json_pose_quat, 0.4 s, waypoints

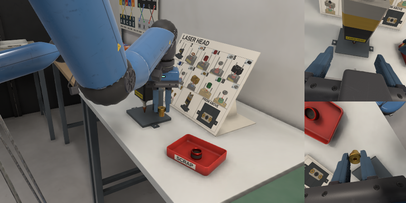R 499 33 113, 0 0 -100, -76 65 0, 25. L 454 200 144, 76 -13 -64, -17 -98 0, 94. Base. Camera 15 -511 453, 58 71 -40, 77 -63 0
{"right": {"position": [0.499, 0.033, 0.113], "rotation": [0.002, -0.419, 0.908, -0.001], "gripper": 0.025}, "left": {"position": [0.454, 0.200, 0.144], "rotation": [0.037, 0.902, -0.079, 0.423], "gripper": 0.094}, "base": [0.000, 0.000, 0.000]}

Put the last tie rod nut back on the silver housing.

{"right": {"position": [0.526, 0.064, 0.177], "rotation": [0.000, -0.761, 0.649, -0.002], "gripper": 0.016}, "left": {"position": [0.454, 0.200, 0.143]}}
